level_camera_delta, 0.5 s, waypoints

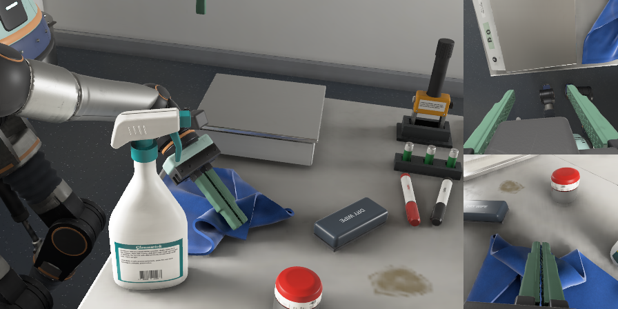R 27 577 720, 62 59 -51, -72 18 -67, 2. L -32 344 1070, 0 100 0, -23 0 -97, 80. Camera 611, 2 54 84, 100 -3 0

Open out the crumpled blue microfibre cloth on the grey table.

R507517494500500500504 L500499500
